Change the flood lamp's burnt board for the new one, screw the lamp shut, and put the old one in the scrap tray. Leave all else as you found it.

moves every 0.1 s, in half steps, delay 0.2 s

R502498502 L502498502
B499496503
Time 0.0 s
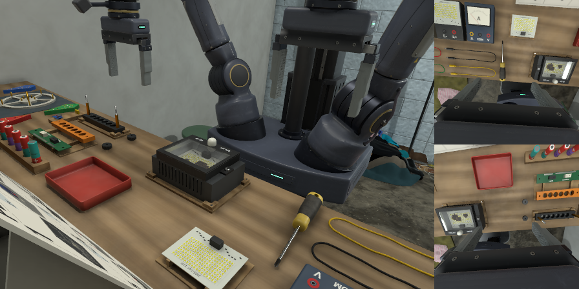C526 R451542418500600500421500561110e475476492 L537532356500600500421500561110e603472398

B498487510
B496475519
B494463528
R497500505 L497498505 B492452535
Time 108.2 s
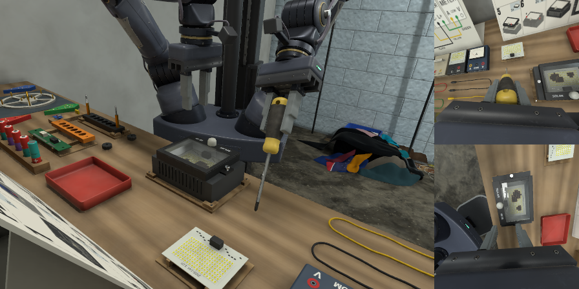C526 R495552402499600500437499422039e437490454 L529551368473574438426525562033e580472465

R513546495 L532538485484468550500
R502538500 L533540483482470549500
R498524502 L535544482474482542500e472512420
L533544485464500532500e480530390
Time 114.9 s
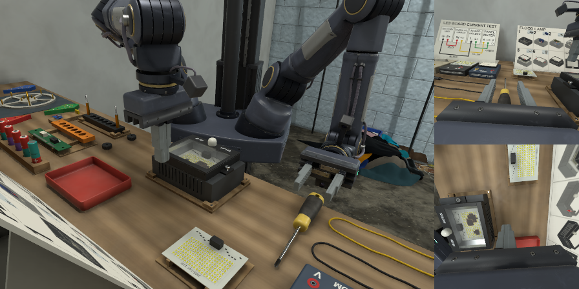C526 R478566367500600500439500421000e441509437 L546574361445505417417501555047e579494419

R516468527500500500509
R529476547500500500519
R544486568
R555494584498500500517e483466532
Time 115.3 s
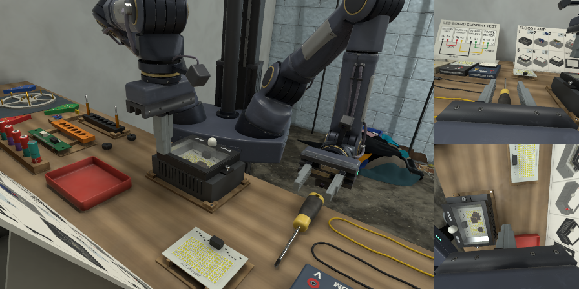C526 R480561371500600501439500421008e441504440 L546574361445505417417501555047e579494419

R561498593
R561498591500500498508
R554498580
R543500566
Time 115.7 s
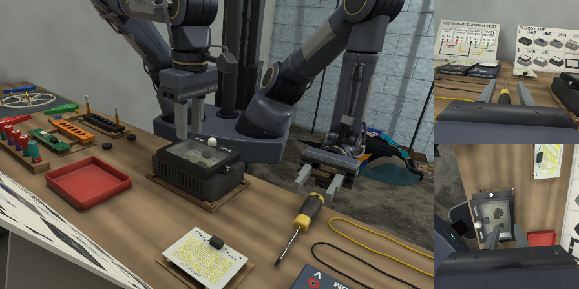C526 R492560389500600499439499421038e439496447 L546574361445505417417501555047e579494420

R528510545
R513518522
R504514507
hold
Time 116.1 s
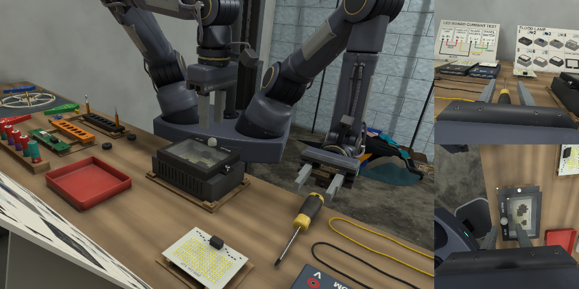C526 R500561400500600499439499421039e439493450 L546574362445505417417501555047e579494420

hold
hold
R498512502
R498526502
R498534502
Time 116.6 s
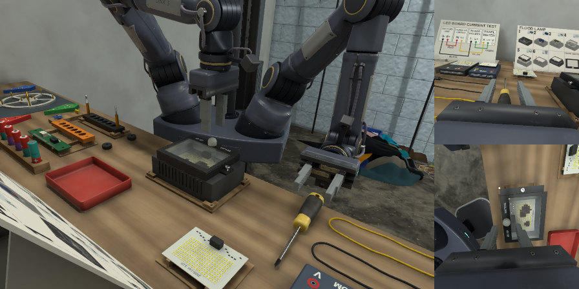C526 R500562401500600500439500421039e439494449 L546574361445505417417501555047e579494420

R498534502
R497530503e495514487
R498524502
R498514502
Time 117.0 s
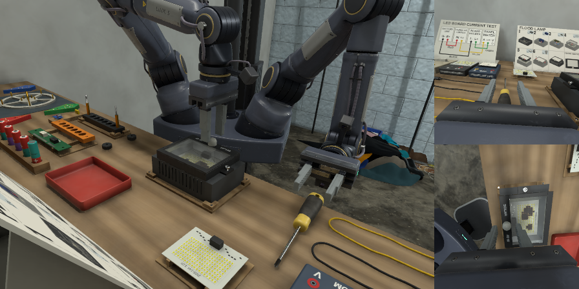C526 R500570401500600500439500421039e439496447 L546574361445505417417501555047e579494420

hold
hold
R498498500500500502461
hold
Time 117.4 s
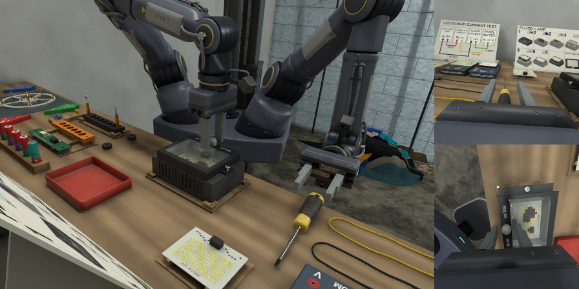C526 R500572401500600500439500421039e438496447 L546574362445505417417501555047e579494419

hold
hold
hold
hold
hold
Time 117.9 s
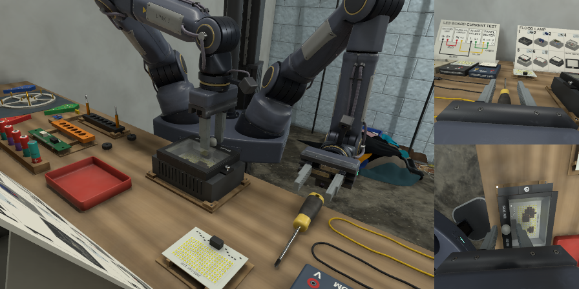C526 R500572401500600500439500421039e439497446 L546574361445505417417501555047e579494419

hold
R498500502
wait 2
R498494502
R498488502
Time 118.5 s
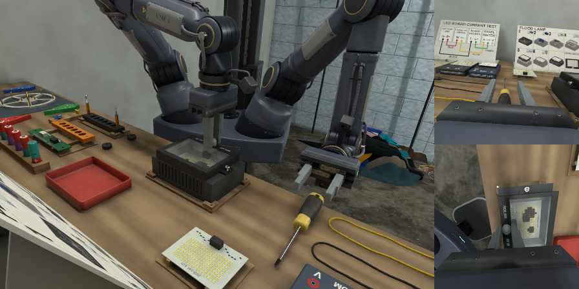C526 R500572401500600500439500421019e439497446 L546574361445505417417501555047e579494419

R498488502
hold
hold
hold
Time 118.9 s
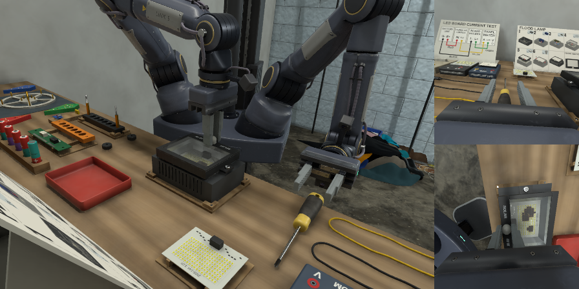C526 R500571401500600500439500421019e439496447 L546574361445505417417501555047e579494419

R501494504
R501492504
R498498502
hold
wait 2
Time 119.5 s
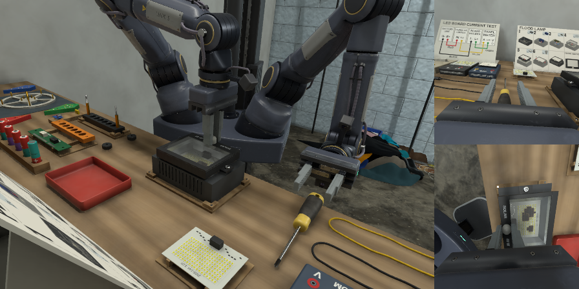C526 R500571401500600500439500421019e439496447 L546574362445505417417501555047e579494419

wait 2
R500504502 L498514498500500500504
R500510502498500500515 L497532497500500500506
R500508502498500500514 L497542495
L497540497
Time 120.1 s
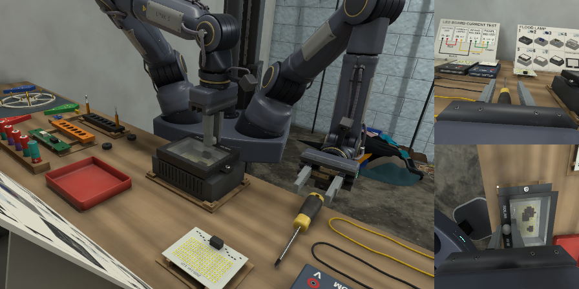C526 R500572401499600500439499421019e439496447 L546578361445505417417501555047e579497416

L498536500
L498530502500500500460
L498518502500500500460
L498504502500500500460
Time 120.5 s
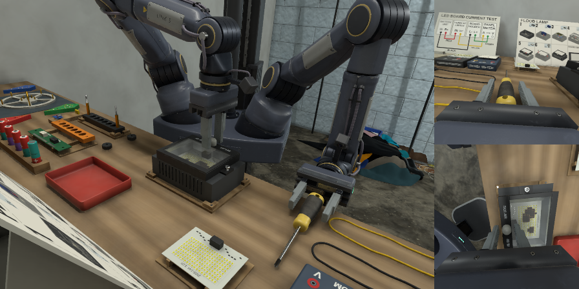C526 R500572401499600499439499421033e439496447 L546586360445505417417501555053e580505410

hold
hold
L500498502500500500460
hold
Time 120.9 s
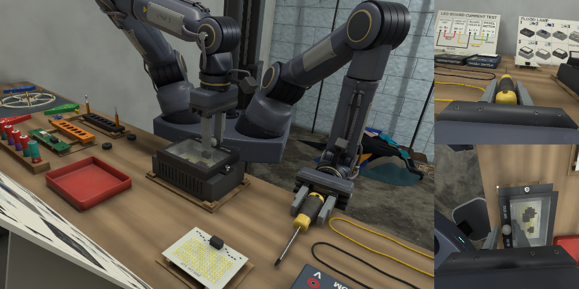C526 R500572401499600499439499421033e439496447 L546587360445505417417500555034e580506410

hold
R498496502 L498496502
R498480502 L498482502
R500460502 L498464502
R500436502 L500444502
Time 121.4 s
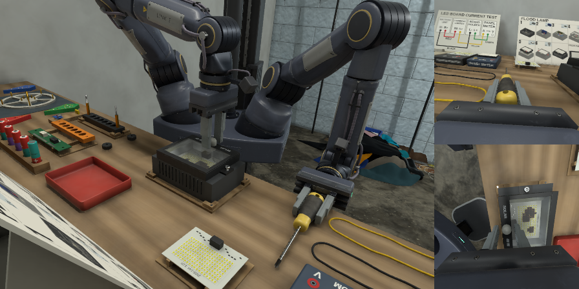C526 R500571401499600499439499421033e439496447 L546586360445505417417500555033e580504410

R497424505 L500434502
R485424507 L498440502
R470436511500502500504 L498456502
R437458520500510500500 L498476502
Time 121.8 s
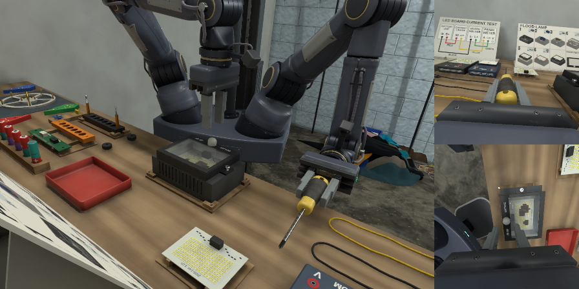C526 R499557401500600499439499421033e439491451 L546574360445505417417500555033e579493420

R408480530500516500500e437480557
R389492536500518500500e429480569
R385496537500518500500e435480576
R384498540500520500500
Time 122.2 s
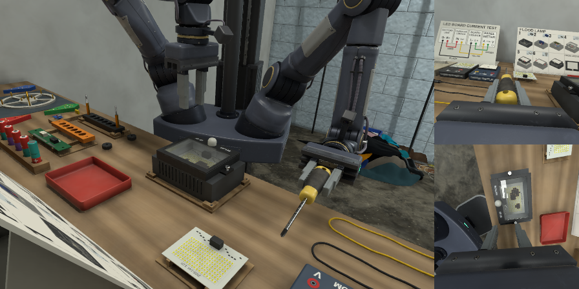C526 R482551406500600499432499427037e428487463 L546571360445505417417500555033e579491422

R384500540500520500500
R381500538500518500500
R383500536502518500504
R383498536502520500500
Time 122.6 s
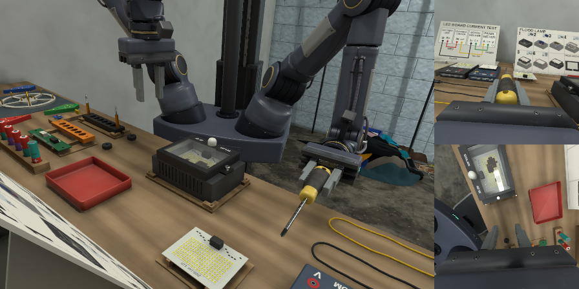C526 R457551413500600498422499437037e418482481 L546571360445505417417500555033e579491422

R385498537500520500500
R395500535500516500500
R404500531500514502500
R429500522500512502500 L500498500
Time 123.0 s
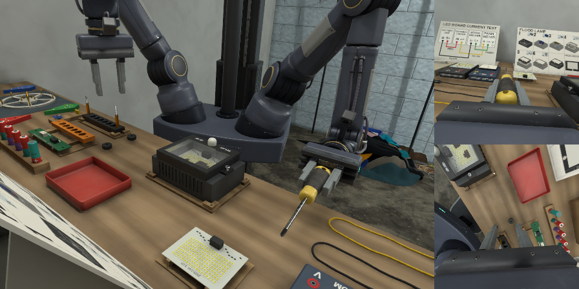C526 R433551420501600499414500448041e417479496 L546571360445505417417500555033e579491422

R454500516500508502500
R477500509
R493498504500502500503
hold
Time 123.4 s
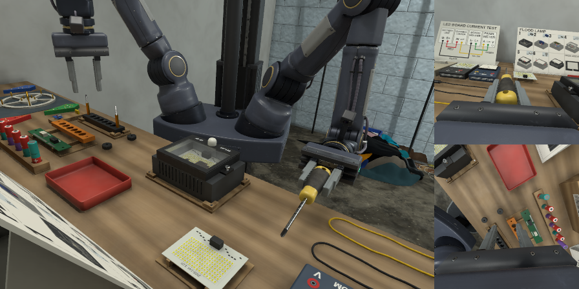C526 R422551424500600499412499453041e418478501 L546571360445505417417500555033e579491422

hold
R500498502498498500496
hold
R501500504500500500500
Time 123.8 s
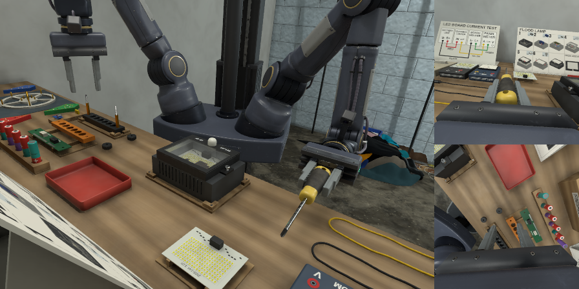C526 R422551423500600499411499454044e418478501 L546571360445505417417500555033e579491422

R500500502500500500505
hold
R500498502500500500500
L497490505497500497500
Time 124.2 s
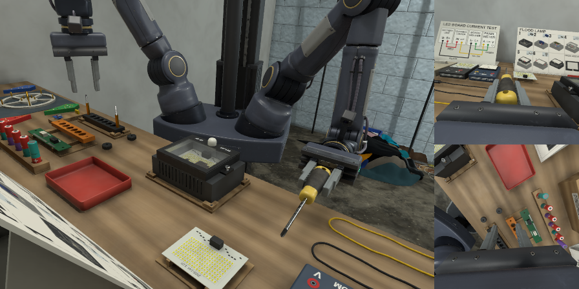C526 R422551424500600499412499453039e418478501 L546571360445505417417500555033e579491422

L490476510490500490500
L481458518479500480500
L473440526471500470500
L466420534463500461500
L461404539458502456500
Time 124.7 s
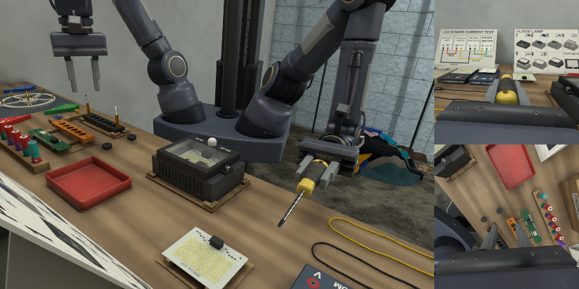C526 R422551424500600499412499453039e418478501 L543565362445503416418515555033e578486428

L460404540455502453500
L459410538453502453500
L457426536460506449500
L456444534473510442500
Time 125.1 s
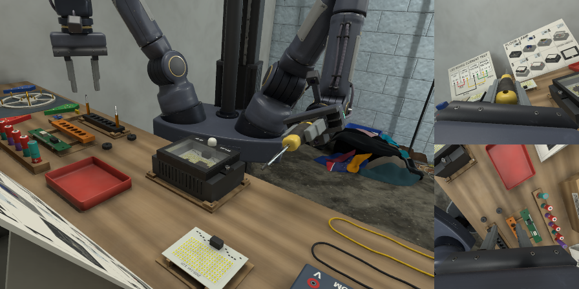C526 R422551424500600499412499453039e418478501 L535546370444496417430557544033e577475448

L456464532484512438500
L459482527492512436500
L458494525494512434500
L460498525496512433500
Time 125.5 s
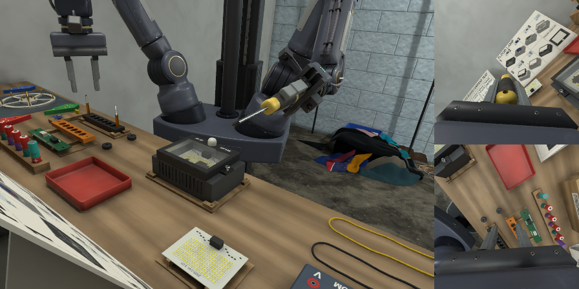C526 R422551424500600499412499453039e418478501 L525536377438507421465586536033e583473471

L462500523496512433500
L466500522496512433500
L468500521497512437500
L470500521497512441500
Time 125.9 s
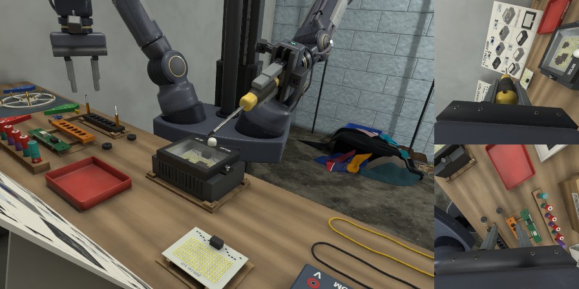C526 R422551424500600499412499453039e418478501 L517536381442535426513593534033e586474480

L472500521496512444500
L468496521495512440500
L468494521495512438500
L466492524496512435500
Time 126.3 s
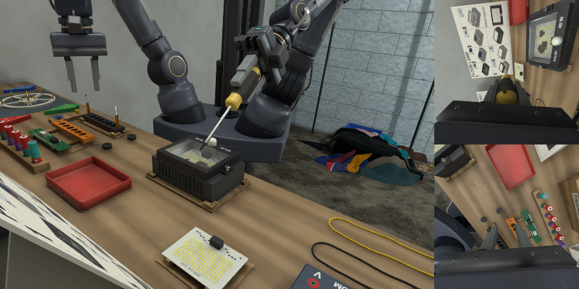C526 R422551424500600499412499453039e418478501 L510536385457557430555578529033e584473478

L464492522499514439500
L457492526513524448500
L450494531530532459500
L444492535542538466500
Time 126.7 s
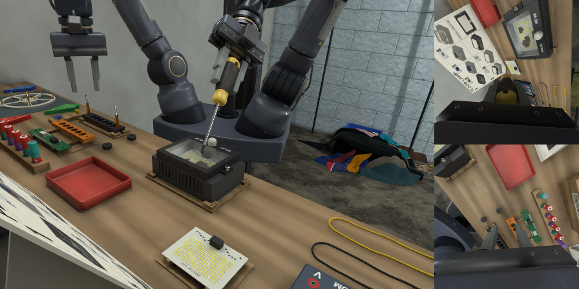C526 R422551424500600499412499453039e418478501 L502535390479571433587545521033e580472462

L442492535545538472500
L441490538547540473500
L443488537545538474500
L448486534543536474500
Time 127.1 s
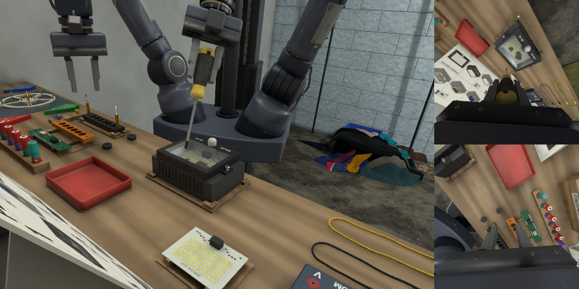C526 R422551424500600499412499453039e418478501 L490533396485592464598518505033e569475444

L455490528538530477500
L470504521525520484500
L483516514514512491500
L493526508505506497500
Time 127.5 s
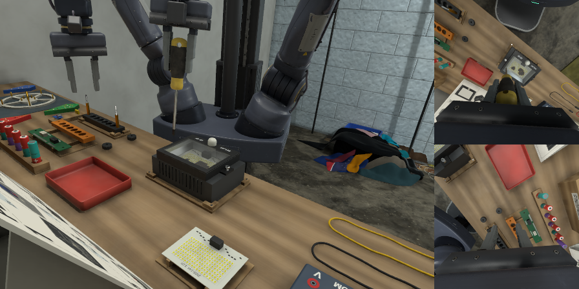C526 R422551424500600499412499453039e418478501 L479531403497600496599503483033e554481429

L498530502
L502520500
hold
L502498502
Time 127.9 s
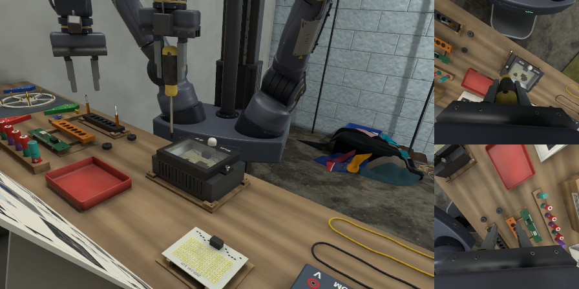C526 R422551424500600499412499453039e418478501 L477537404499600500598501479033e552483427

hold
hold
L503502503
L505506505
L505508503
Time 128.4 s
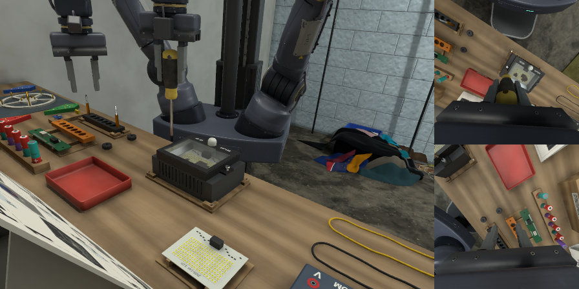C526 R422551424500600499412499453039e418478501 L477537404499600500598501479033e552483427

L502510502500488498500
L500508502500448498500
L498506502500408500500
L500504500500388502500
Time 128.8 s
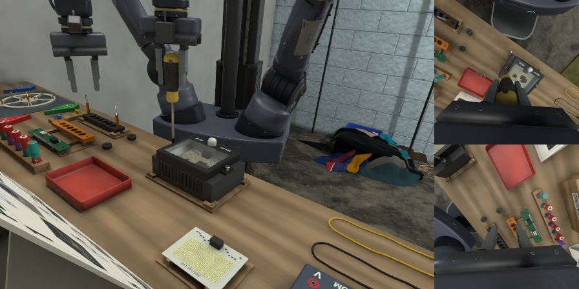C526 R422551424500600499412499453039e418478501 L478539404500600500600500495033e552482427

L500504500500384502500
L500504500500382500500
L502504500500380500500
L502504500500378500500
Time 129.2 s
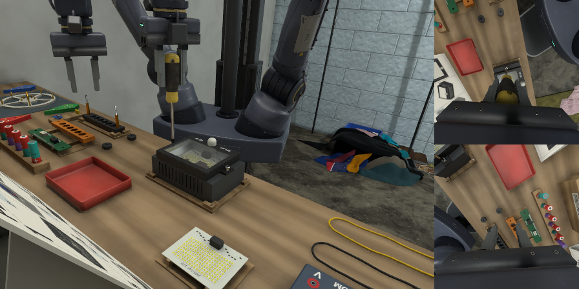C526 R422551424500600499412499453039e418478501 L477539404499600500573501568033e550479432

L504502499502378500500
L504502499502378498500
L504502499502378498500
L504502501502382498500
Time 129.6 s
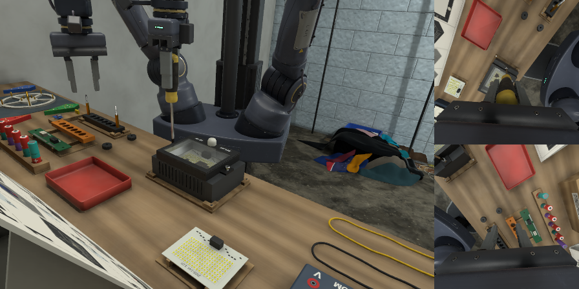C526 R422551424500600499412499453039e418478501 L476539403499600499496501600030e548477436

L504502501500382500500
L504502501500380500500
L504502501502378500500
L504502501502376500500
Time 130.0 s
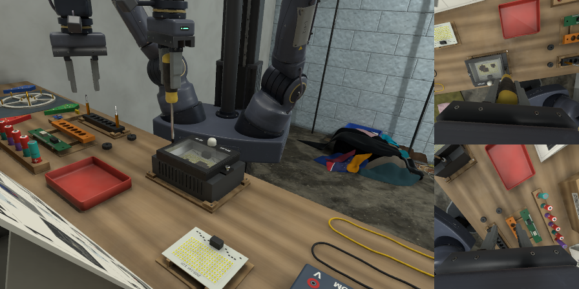C526 R422551424500600499412499453039e418478501 L477539403500600499424501565032e546475440

L502502502502378500500
L504502501500378500500
L504500501500376500500
L504500501500378500500
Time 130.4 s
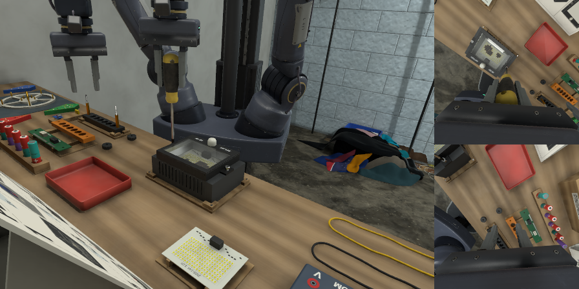C526 R422551424500600499412499453039e418478501 L477539403501600500401501486033e544474443

L504500501500380500500
L505502503500378500500
L505502503500378500500
L505502503500380498500
